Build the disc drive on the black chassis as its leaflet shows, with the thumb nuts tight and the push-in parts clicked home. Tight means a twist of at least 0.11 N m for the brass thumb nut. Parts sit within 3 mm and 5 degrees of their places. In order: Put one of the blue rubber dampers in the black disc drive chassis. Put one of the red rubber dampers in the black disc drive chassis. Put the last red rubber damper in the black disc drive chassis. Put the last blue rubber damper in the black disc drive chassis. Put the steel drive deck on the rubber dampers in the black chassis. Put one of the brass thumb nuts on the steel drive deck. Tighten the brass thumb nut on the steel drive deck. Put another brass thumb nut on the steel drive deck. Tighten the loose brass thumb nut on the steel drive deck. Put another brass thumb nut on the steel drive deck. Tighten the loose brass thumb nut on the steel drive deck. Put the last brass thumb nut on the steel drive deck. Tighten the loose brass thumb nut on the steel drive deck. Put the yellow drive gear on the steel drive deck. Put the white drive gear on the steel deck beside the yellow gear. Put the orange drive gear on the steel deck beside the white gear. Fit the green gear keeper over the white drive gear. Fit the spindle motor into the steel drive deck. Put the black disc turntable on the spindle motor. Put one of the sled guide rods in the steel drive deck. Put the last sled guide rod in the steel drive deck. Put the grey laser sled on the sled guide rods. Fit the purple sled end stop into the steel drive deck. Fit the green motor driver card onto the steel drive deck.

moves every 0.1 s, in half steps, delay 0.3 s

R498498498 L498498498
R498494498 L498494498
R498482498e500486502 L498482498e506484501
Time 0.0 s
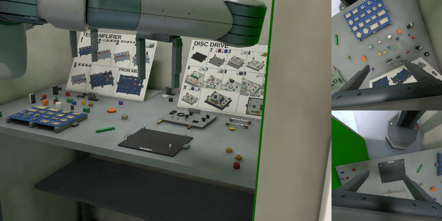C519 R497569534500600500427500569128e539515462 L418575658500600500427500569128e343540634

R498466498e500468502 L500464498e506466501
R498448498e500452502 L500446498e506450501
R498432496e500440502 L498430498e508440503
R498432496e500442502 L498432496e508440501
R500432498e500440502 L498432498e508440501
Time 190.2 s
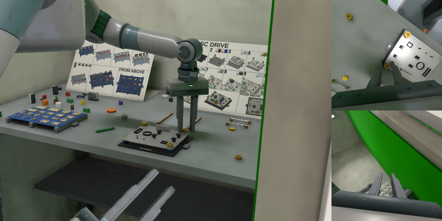C519 R501579405564454561569569479030e437547311 L520615557499600500407499463031e442533587

L500498498
hold
hold
L500498498500524498500
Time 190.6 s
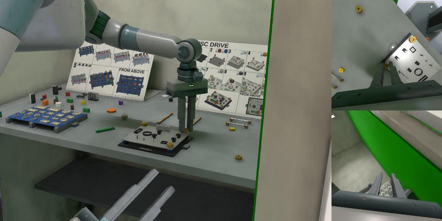C519 R501579405564454561569569479030e437547311 L519615557499600500411499454018e442533586

L500498498500560498500
L500498500500602498500
L500498500500632500500
L500498500500652500500e518464520
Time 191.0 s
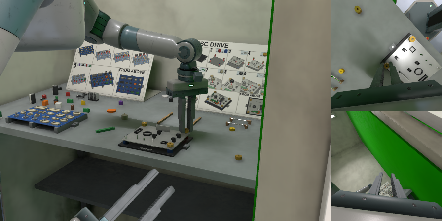C519 R501579405564454561569569479030e437547311 L520615557499600500407499463018e442533587

L500498500500660500500
L500498500500664500500
L500498500500664500500
L502498500498666500500
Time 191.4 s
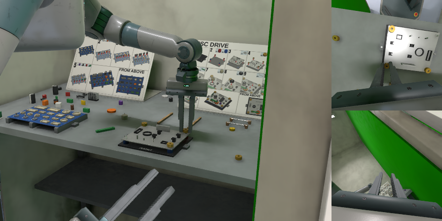C519 R501579405564454561569569479030e437547311 L519615557499600500407499537018e444528589

L502498500498666500500e517466514
L502498500498666498500
L502498500498664498500
L502498498500664498500
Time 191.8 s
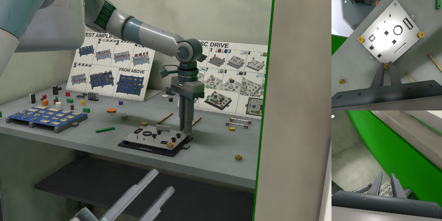C519 R501579405564454561569569479030e437547311 L519615557499600500471500596018e447523591

L502498498500664498500
L502498498498666498500e519468510
L502498498498666498500
L502498498498666498500
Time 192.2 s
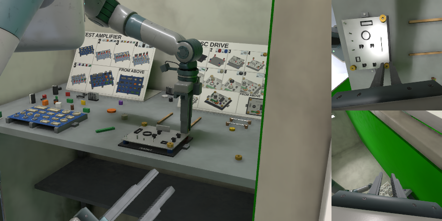C519 R501579405564454561569569479030e437547311 L519615557499600500556501583018e449519593

L500498498498666498500
L500498498498664500500
L500498498500662500500
L500498498500658500500e520472506
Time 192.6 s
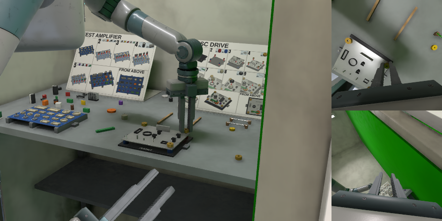C519 R501579405564454561569569479030e437547311 L519616557499600500598501519018e451515594

L500498498498658498500
L500496498498656500500
L500496498498656500500
L500496498500652500500
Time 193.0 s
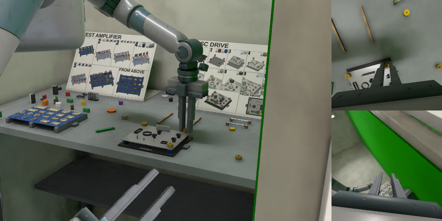C519 R501579405564454561569569479030e437547311 L520616557499600500571501429018e455510595

L500496498498644500500
L498496498498622500500
L498496498498580500500
hold
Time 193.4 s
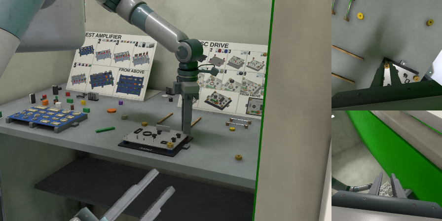C519 R501579405564454561569569479030e437547311 L520616557499600500495500400018e457507596

hold
hold
hold
L500496500500464498515e500500500
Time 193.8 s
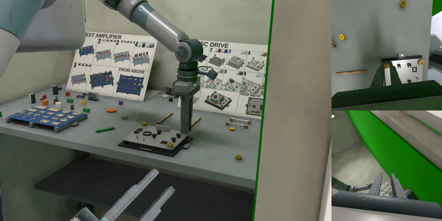C519 R501579405564454561569569479030e437547311 L520616557499600500462500408018e458506596

L500496500500424498510
L498496500500384500500
L496500498500362500500
L498500498500350500500
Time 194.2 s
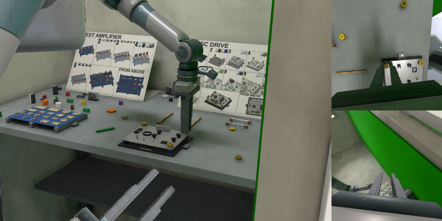C519 R501579405564454561569569479030e437547311 L520615557499600500468500405032e458506596

L498500500502346500500
L498498500502344500500e488522495
L498498500502344500500
L498498500502342500500
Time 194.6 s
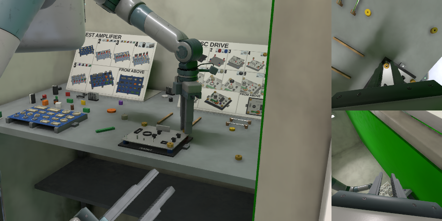C519 R501579405564454561569569479030e437547311 L520615557500600500549500413028e455509596

L498498498500340500500
L498498498500336500500
L498498498500336500500e486522495
L498498500502336500500
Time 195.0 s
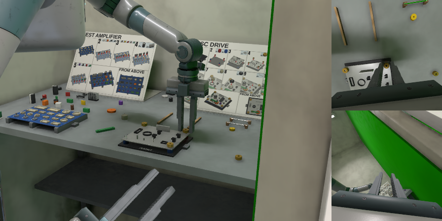C519 R501579405564454561569569479030e437547311 L520615557499600500598501480028e453513595

L500498500502336500500
L500500498502336500500
L498498498502334500500
L498500498500334500500
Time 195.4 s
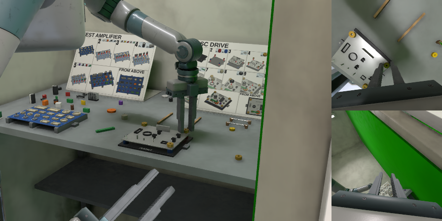C519 R501579405564454561569569479030e437547311 L520615557500600500577500564028e450517594

L498498500500334500500e485528491
L498498500500336500500
L498498500502336500500
L498498498502336500500
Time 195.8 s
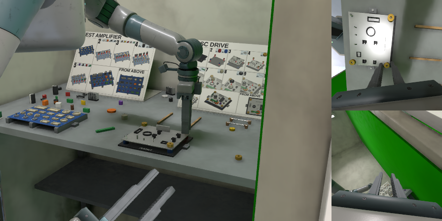C519 R501579405564454561569569479030e437547311 L520615557500600500498500600028e447522592

L498498498502336500500e485530485
L498498500500336500500
L498498500500336500500
L498500500500344500500
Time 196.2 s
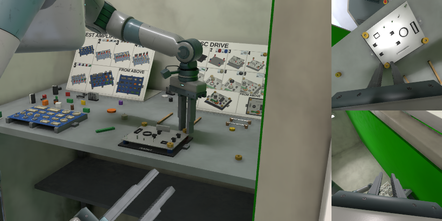C519 R501579405564454561569569479030e437547311 L520615557499600500421499562028e445527590

L498500498502358500472e487530485
L498498500502420500500
L498498498502500498500
L500498498500578500500
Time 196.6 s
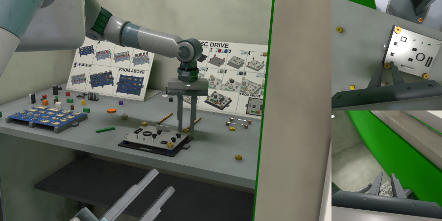C519 R501579405564454561569569479030e437547311 L520615557499600499400499490028e443530588

L500498498500626500500
L500498498498650500500
L500498498498660500500e517464518
L500498498498664500500
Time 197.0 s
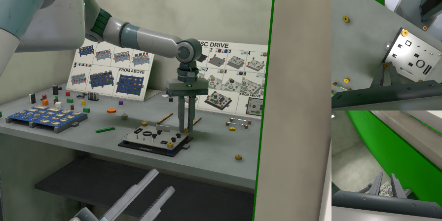C519 R501579405564454561569569479030e437547311 L519615557499600500401499488018e443531588

L500498498500664500500
L500498498500664500500
L500498498498666500500
L500498498498666500500e517466514
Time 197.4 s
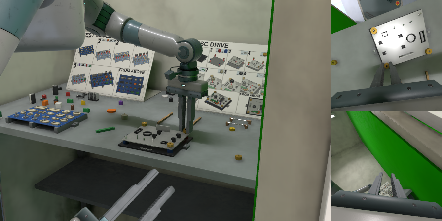C519 R501579405564454561569569479030e437547311 L519615557499600500426499567018e445526590

L500498498498666500500
L500498498498664498500
L500498498498664498500
L500498498498664498500
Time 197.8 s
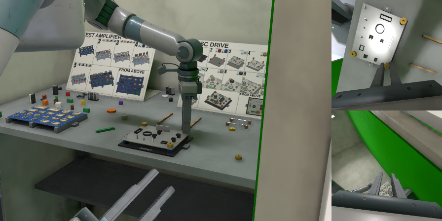C519 R501579405564454561569569479030e437547311 L519615557499600500506500600018e448522592

L500498498498664500500e517470510
L500498498500664500500
L500498498500666500500
L500498498500664500500
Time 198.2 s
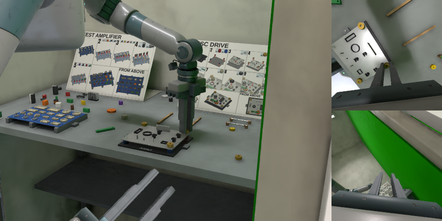C519 R501579405564454561569569479030e437547311 L519616557499600500587501549018e451516594

L500498498498662500500
L500498498498658500500e518472506
L500496498498658500500
L500496498498656498500
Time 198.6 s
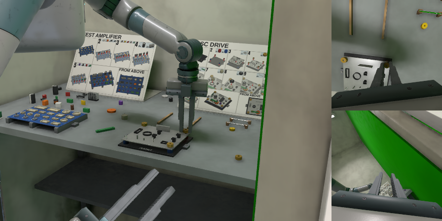C519 R501579405564454561569569479030e437547311 L519616557499600500593501463018e453512595

L500496498498656498500
L500496498498652498500
L500496498498644500500
L500496498500600500514
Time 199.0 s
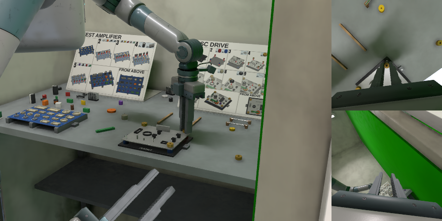C519 R501579405564454561569569479030e437547311 L519616557499600500543501410018e456509595

L500496498500524500510e506492501
L500496498500446500500
L498500500500388500500
L496500500500360500500
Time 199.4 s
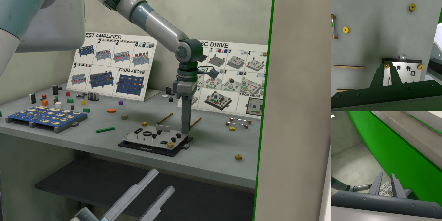C519 R501579405564454561569569479030e437547311 L520615557499600500474500403030e458506596

L498498500502348500500
L498498500502346500500
L498498500502344500500e486520497
L498498500502342500500
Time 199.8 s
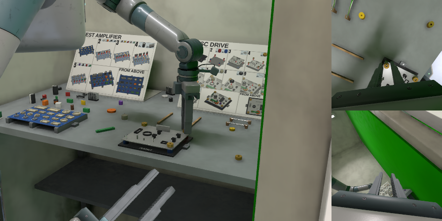C519 R501579405564454561569569479030e437547311 L520615557499600500538500407028e456509596

L498498500502340498500
L498500498502338500500
L498500500502338500500
L498500498500336500500
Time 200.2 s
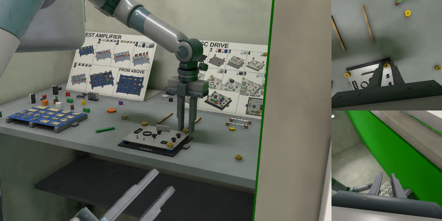C519 R501579405564454561569569479030e437547311 L520615557499600500595501468028e453512595

L498498500502336500500e487524493
L500498498502336500500
L500498498502336500500
L498498498500336500500
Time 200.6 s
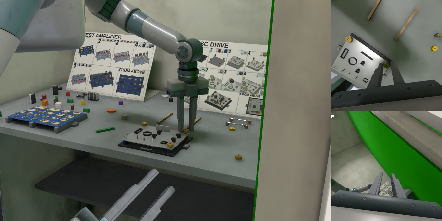C519 R501579405564454561569569479030e437547311 L520615557499600500585501553028e450517594

L498498500500334500500e485524493
L498498500502334500500
L498498500502336500500
L498498498502336500500
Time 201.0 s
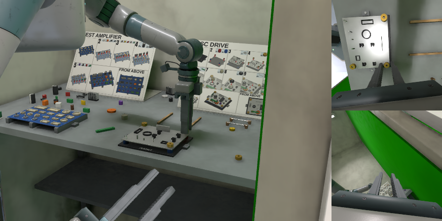C519 R501579405564454561569569479030e437547311 L520615557499600500523500597028e449520593

L498498498502336500500
L498500500502336500500
L498500500502336500500e483532484
L498498498500338498500
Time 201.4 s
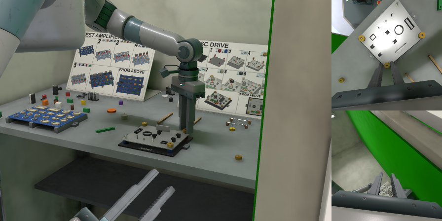C519 R501579405564454561569569479030e437547311 L520615557499600500430500572028e446526591

L498498498500348498500
L498498498500368498500
L498498500502410500500
hold
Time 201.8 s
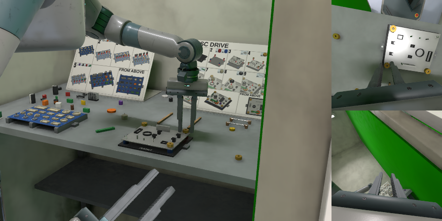C519 R501579405564454561569569479030e437547311 L520615557499600500400499502028e444529589

L500498500
L498500500500496500500
hold
L498498498500500500472
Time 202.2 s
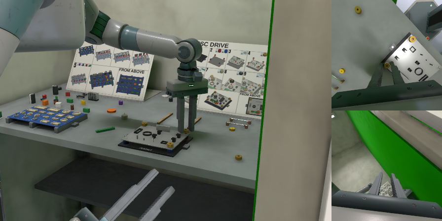C519 R501579405564454561569569479030e437547311 L520615557499600500411500455028e442533586

L498498498500524500500e505488507
L500498498500560500500
L500498498500602500500
L500498498498632500500
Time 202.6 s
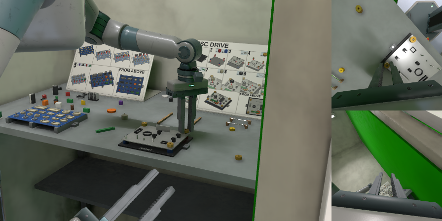C519 R501579405564454561569569479030e437547311 L519615557499600500410500456018e442533586

L500498498498652500500
L500498498498660500500
L500498498500664500500e519464518
L500498498500664500500
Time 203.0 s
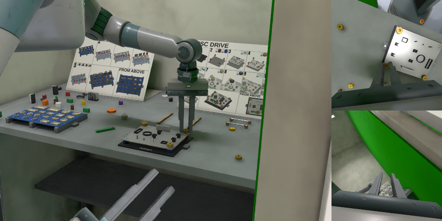C519 R501579405564454561569569479030e437547311 L519616557499600500401499516018e444529589

L500498498498664500500
L500496498498664500500
L500496498498664500500
L500496498498666498500e517466512
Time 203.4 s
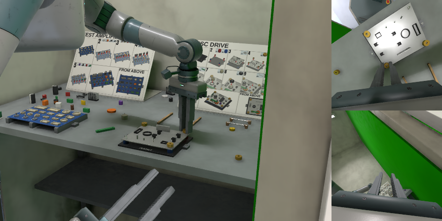C519 R501579405564454561569569479030e437547311 L519616557499600500450499587018e447524591

L500496498498666498500
L500496498498666498500
L500496498500664498500
L500496498500664500500
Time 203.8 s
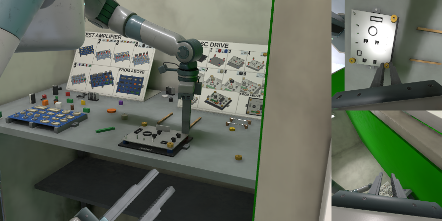C519 R501579405564454561569569479030e437547311 L519616557499600500526500597018e448521592

L500496498500664500500
L500496498500664500500e519470508
L500496498498664500500
L500496498498662500500
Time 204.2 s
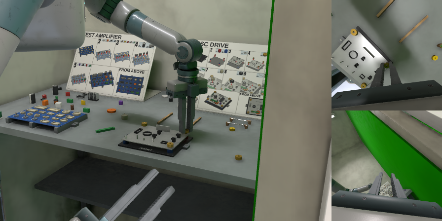C519 R501579405564454561569569479030e437547311 L519616557499600500595501530018e451515594

L500496498498660500500
L500496498498658500500
L500496498498656498500
L500496498498656498500e520472504
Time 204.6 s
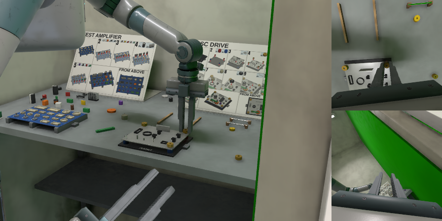C519 R501579405564454561569569479030e437547311 L519616557499600500589501455018e454512595

L500496498498652498500
L500496498500644500500
L500496498500606500514
L500496498500532500510
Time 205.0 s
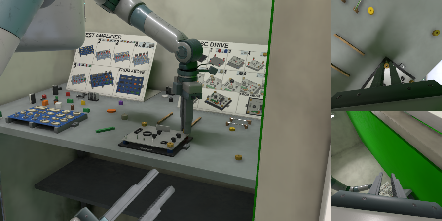C519 R501579405564454561569569479030e437547311 L519616557499600500515500401018e457507596

L500496498500454500500
L496498500500394500500
L496500502500362500500
L498498500500350500500
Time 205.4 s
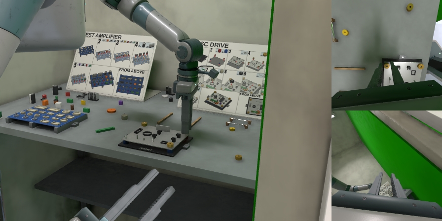C519 R501579405564454561569569479030e437547311 L520615556499600500481500402028e458506596

L498500500502344500500e486522497
L498498498502344500500
L498498500502342500500
L498498498502342500500
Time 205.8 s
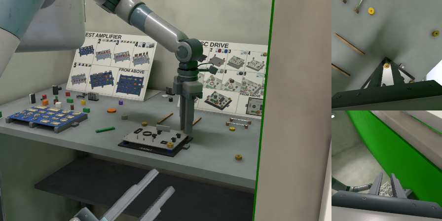C519 R501579405564454561569569479030e437547311 L520615557499600499554500416028e455509595

L500498500502338500500
L498498500502336500500e486522495
L498500500502336500500
L498498500502336500500
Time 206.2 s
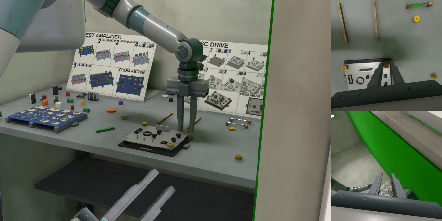C519 R501579405564454561569569479030e437547311 L520615557499600500599501487028e453513595

L498498498502336500500
L498498498502336500500
L498498498500336498500
L498498498500336498500e485526491
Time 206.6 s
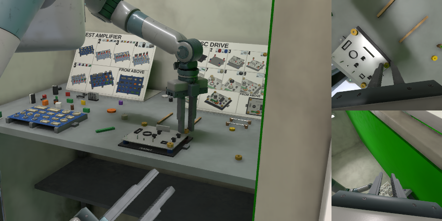C519 R501579405564454561569569479030e437547311 L520615557499600500573501569028e450517594

L498498500500334500500
L500498500502334500500
L500500500502334500500
L498500498502336500500e487530487
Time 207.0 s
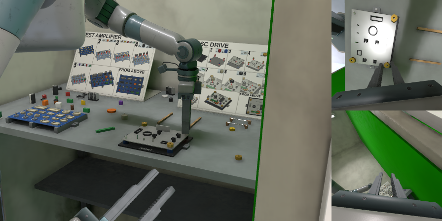C519 R501579405564454561569569479030e437547311 L520615557500600500503500600028e448521593

L498500500500336500500
L498498500500336500500
L498498498500338500500
L498498498502348500500
